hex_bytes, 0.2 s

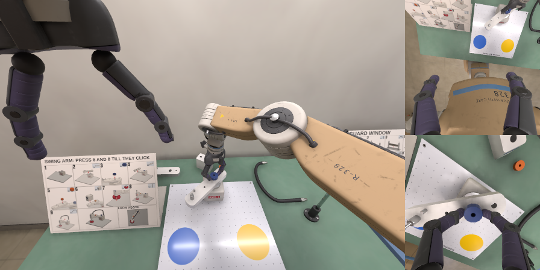R 49 520 430, 0 100 0, 83 0 56, 29, tips 0 -22 146, 0 24 146. L -121 115 149, 0 100 0, 98 0 22, 126, tips 0 75 146, 0 -74 147. Base. Camera 661, 0 58 81, 100 0 0

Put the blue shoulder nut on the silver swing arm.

7FC7FF7FD800800800E2E8008008008008008007F88037FD800800800000800800800800800800800800800
